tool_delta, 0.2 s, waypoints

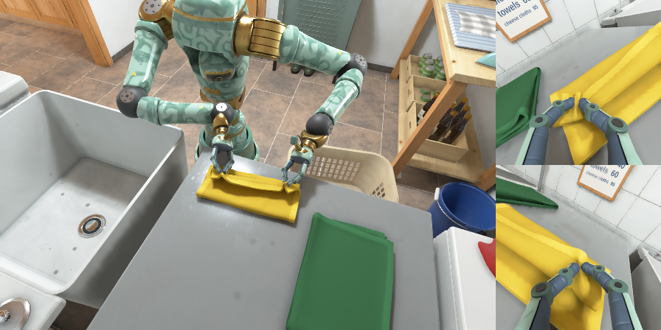R -52 516 401, 6 19 -98, -87 -47 -14, 1, tips 0 -4 98, 0 8 98. L 104 516 368, -52 29 -81, -66 47 59, 1, tips 0 5 97, 0 -7 98. Camera 1405, 1 78 63, 100 -2 0

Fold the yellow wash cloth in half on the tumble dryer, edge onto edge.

R500500500500500500499t500508495i500485492 L500500500500500500499t500493495i500514492
